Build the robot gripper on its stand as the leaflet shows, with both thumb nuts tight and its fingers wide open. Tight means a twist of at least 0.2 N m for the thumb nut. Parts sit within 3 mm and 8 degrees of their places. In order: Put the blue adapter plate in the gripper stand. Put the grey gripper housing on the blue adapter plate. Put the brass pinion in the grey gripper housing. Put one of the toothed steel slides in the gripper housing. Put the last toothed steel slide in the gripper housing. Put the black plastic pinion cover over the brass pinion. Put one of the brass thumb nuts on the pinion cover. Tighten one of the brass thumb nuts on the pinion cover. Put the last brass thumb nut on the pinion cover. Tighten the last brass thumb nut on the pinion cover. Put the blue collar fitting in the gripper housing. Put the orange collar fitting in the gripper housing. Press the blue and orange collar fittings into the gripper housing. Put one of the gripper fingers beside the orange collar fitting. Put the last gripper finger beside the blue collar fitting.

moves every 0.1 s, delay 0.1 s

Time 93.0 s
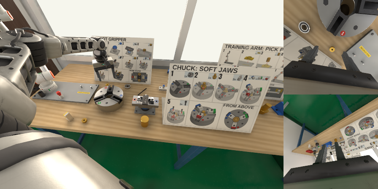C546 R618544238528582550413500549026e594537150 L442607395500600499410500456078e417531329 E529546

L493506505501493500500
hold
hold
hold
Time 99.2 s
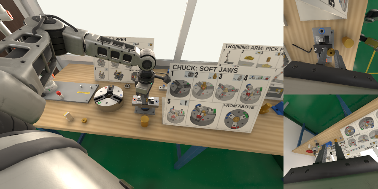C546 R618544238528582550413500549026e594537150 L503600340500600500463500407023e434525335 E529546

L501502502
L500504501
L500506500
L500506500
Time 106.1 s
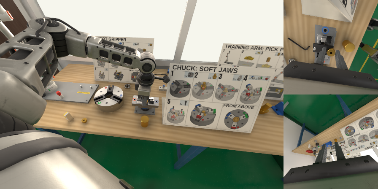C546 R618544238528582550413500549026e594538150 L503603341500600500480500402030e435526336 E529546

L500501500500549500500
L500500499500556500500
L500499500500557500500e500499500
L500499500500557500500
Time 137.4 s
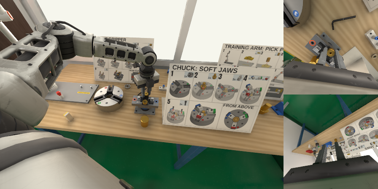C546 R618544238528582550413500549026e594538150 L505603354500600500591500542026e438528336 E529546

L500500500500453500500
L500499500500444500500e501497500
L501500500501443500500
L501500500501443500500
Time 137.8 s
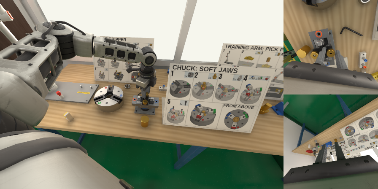C546 R618544238528582550413500549026e594538150 L505603354500600500543500590031e438528336 E529546

L500500500500443500500
L500499500500443500500e501497500
L500500500500443500500
L500500500500443499500
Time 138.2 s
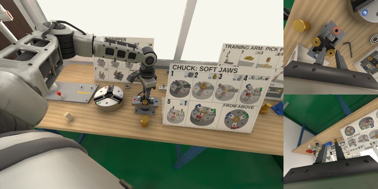C546 R618544238528582550413500549026e594538150 L505603354500600500458499591031e438528336 E529546

L499500500500442500500e500500500
L500500500500442500500
L501500500500443500500e501498500
L500500500500443500500
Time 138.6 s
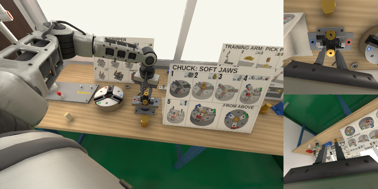C546 R618544238528582550413500549026e594538150 L505603353500600500403500525031e438528336 E529546

L500499500500443500500
L499500500500443500500e500499500
L500500500500447499500
L501500500500467499500
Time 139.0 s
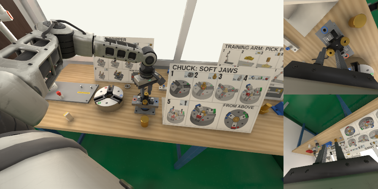C546 R618544238528582550413500549026e594538150 L505603354500600500418500442031e438528336 E529546

L500500500500488500500
L500500500
hold
hold
hold
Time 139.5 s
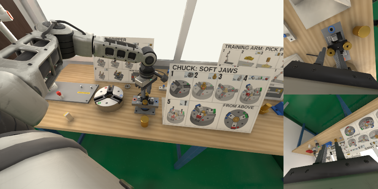C546 R618544238528582550413500549026e594538150 L505603354500600500431500427031e438528336 E529546

hold
L500500499
hold
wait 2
L500500501500524500469e501497500
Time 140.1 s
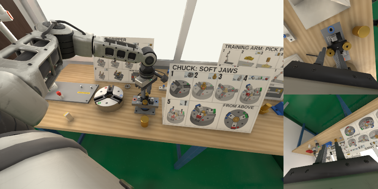C546 R618544238528582550413500549026e594538150 L505603353500600500431500427031e438528336 E529546

L500500501500548500500
L500500500500555500500
L500500500500555500500
L500500500500556500500e501498500
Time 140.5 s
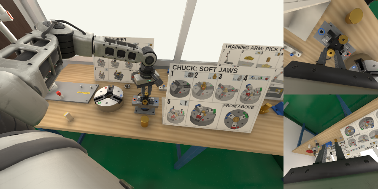C546 R618544238528582550413500549026e594538150 L505603354500600500403500476023e438528336 E529546

L500499500500552500500
L500499500500532500500
hold
hold
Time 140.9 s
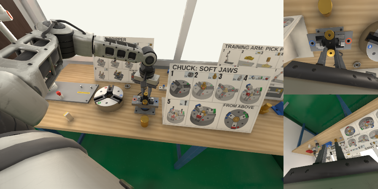C546 R618544238528582550413500549026e594538150 L505603353500600500410500544023e438528336 E529546

L500499500500500500500
L500499500500504500500
L500499500500525500500
L500500500500547500500
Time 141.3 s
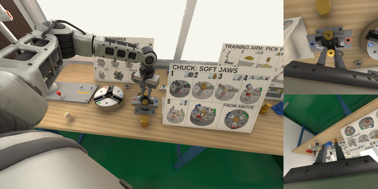C546 R618544238528582550413500549026e594538150 L505603353500600500412500547023e438528336 E529546

L500499500500556500500e501498500
L500499500500558500500
L500499500500559500500
L500499500500559500500e500500500
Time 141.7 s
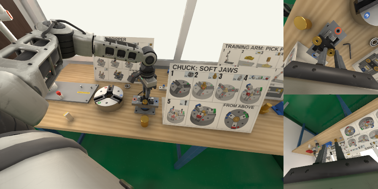C546 R618544238528582550413500549026e594538150 L505603353500600500472500596023e438528336 E529546

L500499500500558500500
L500500500500558500500
L500500500500558500500e501498500
L500500500500554500500
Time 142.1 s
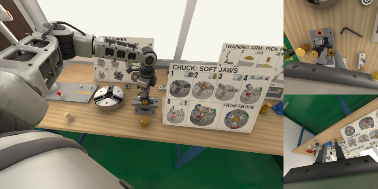C546 R618544238528582550413500549026e594538150 L505603353500600500558500582023e438529336 E529546

L500499500500534500500
L500499500500512500500
hold
hold
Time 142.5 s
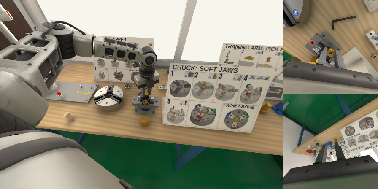C546 R618544238528582550413500549026e594538150 L505603353500600500591500542023e438528336 E529546

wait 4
L500498500
hold
hold
L500498500500476500510
L500498500500451500507
L500499500500443500500e501497500
